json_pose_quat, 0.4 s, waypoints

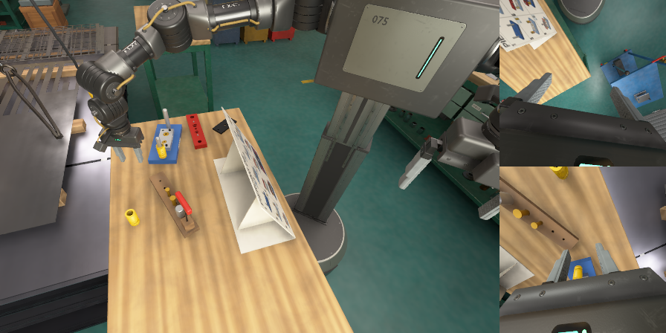R 510 -639 1001, 0 1 -100, 44 -90 0, 48. L 510 129 1327, -1 0 -100, 0 100 0, 110. Base. Camera 858 -70 1635, -61 -25 -76, -44 90 6
{"right": {"position": [0.510, -0.639, 1.001], "rotation": [0.002, -0.974, -0.225, -0.001], "gripper": 0.048}, "left": {"position": [0.510, 0.129, 1.327], "rotation": [0.003, 0.001, -1.000, -0.001], "gripper": 0.110}, "base": [0.000, 0.000, 0.000]}

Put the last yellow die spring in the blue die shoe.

{"right": {"position": [0.512, -0.635, 1.002], "rotation": [0.001, -0.974, -0.225, 0.000]}, "left": {"position": [0.510, 0.134, 1.327], "rotation": [0.003, 0.002, -1.000, 0.000]}, "base": [0.000, 0.000, 0.156]}
